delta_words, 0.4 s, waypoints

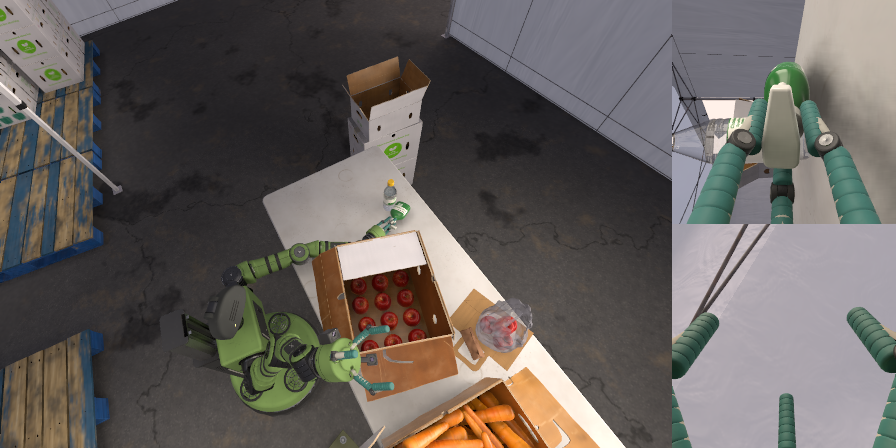R 17 642 94, 71 -71 -4, 35 30 89, 102. L 142 1404 828, 72 11 68, 29 84 -45, 30. Camera 1455, -8 86 51, 100 10 0

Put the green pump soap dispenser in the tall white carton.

R left 1 tipaway 0 open 1 L left 48 down 1 away 62 ccw 13 close 30
